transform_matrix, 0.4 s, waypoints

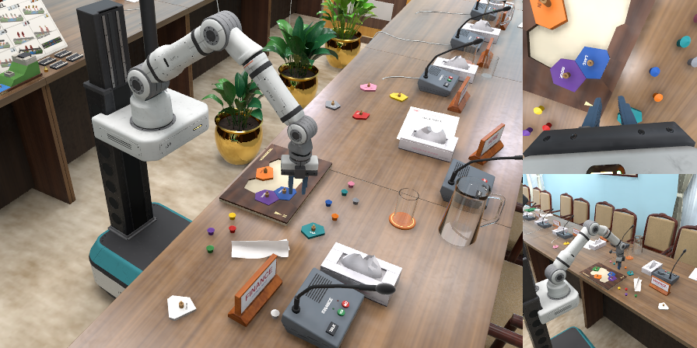R 668 28 90, 0 1 -100, 81 58 0, 30. Base. Camera 1315 -1108 1105, -46 66 -59, 81 59 3
matrix: -0.581 0.814 -0.001 0.668 0.814 0.581 0.007 0.028 0.006 0.003 -1.000 0.090; gripper: 0.030
base: 0.000 0.000 0.000

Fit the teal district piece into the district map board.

matrix: -0.828 0.561 0.004 0.762 0.561 0.828 0.011 -0.018 0.003 0.011 -1.000 0.071
